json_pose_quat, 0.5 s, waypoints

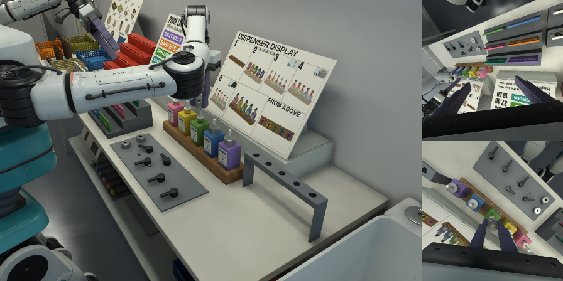R 550 -232 1000, 0 0 -100, -25 97 0, 30. L 540 174 1090, 21 -60 -77, 41 77 -48, 128. Base. Camera -177 -895 1445, 66 55 -51, 64 -77 0
{"right": {"position": [0.550, -0.232, 1.000], "rotation": [0.000, 0.128, -0.992, 0.002], "gripper": 0.030}, "left": {"position": [0.540, 0.174, 1.090], "rotation": [0.168, 0.171, 0.926, -0.290], "gripper": 0.128}, "base": [0.000, 0.000, 0.000]}

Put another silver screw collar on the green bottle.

{"right": {"position": [0.552, -0.233, 0.994], "rotation": [-0.001, 0.130, -0.992, 0.002], "gripper": 0.000}}
